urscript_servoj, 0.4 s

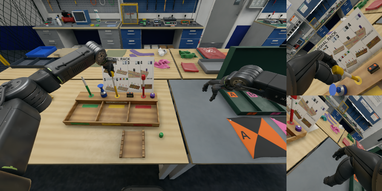R joints 108 74 -112 109 -111 54 -138, 536 -348 241, 0 0 -100, 100 1 0, 60, tips 12 3 104, 20 76 105, 5 75 105, -9 34 55, -18 32 50. L joints 87 32 -81 65 64 -66 37, 704 201 263, -1 0 -100, -100 -1 1, 17, tips 13 -22 104, 20 -53 105, 6 -50 105, -8 -36 47, -18 -35 43. Torso joints 763. Base. Head 0 45. Camera 137 -1 636, 70 0 -71, 0 -100 0
servoj([1.8888, 1.2933, -1.9561, 1.9003, -1.9298, 0.9441, -2.4104]) # right
rq_move(65) # right
set_thumb([0.012, 0.003, 0.104]) # right
set_index([0.020, 0.076, 0.105]) # right
set_middle([0.005, 0.075, 0.105]) # right
set_ring([-0.009, 0.034, 0.055]) # right
set_little([-0.018, 0.032, 0.050]) # right
servoj([1.5205, 0.5563, -1.4055, 1.1395, 1.1091, -1.1496, 0.6418]) # left
rq_move(202) # left
set_thumb([0.013, -0.022, 0.104]) # left
set_index([0.020, -0.053, 0.105]) # left
set_middle([0.006, -0.050, 0.105]) # left
set_ring([-0.008, -0.036, 0.047]) # left
set_little([-0.018, -0.035, 0.043]) # left
set_torso([0.763])
set_base([0.000, 0.000, 0.0000])
set_head([-0.0007, 0.7855])

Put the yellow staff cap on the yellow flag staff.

servoj([1.8881, 1.2929, -1.9565, 1.8992, -1.9290, 0.9432, -2.4115]) # right
rq_move(64) # right
set_thumb([0.013, 0.003, 0.104]) # right
set_middle([0.005, 0.076, 0.105]) # right
servoj([1.5098, 0.5469, -1.4088, 1.1270, 1.0901, -1.1298, 0.6572]) # left
rq_move(248) # left
set_thumb([0.013, -0.032, 0.101]) # left
set_index([0.019, -0.046, 0.103]) # left
set_middle([0.005, -0.047, 0.103]) # left
set_ring([-0.009, -0.036, 0.047]) # left
set_base([0.000, 0.000, -0.0003])
